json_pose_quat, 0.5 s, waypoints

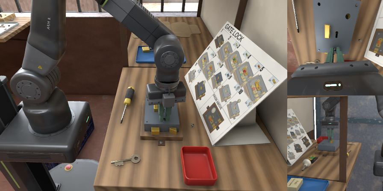R 476 -54 73, 0 0 -100, 98 18 0, 9. Camera 436 -558 537, -4 80 -60, 100 4 -1
{"arm": {"position": [0.476, -0.054, 0.073], "rotation": [0.001, -0.639, -0.769, 0.001], "gripper": 0.009}}

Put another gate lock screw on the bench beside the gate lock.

{"arm": {"rotation": [0.001, -0.103, -0.995, 0.001], "gripper": 0.000}}
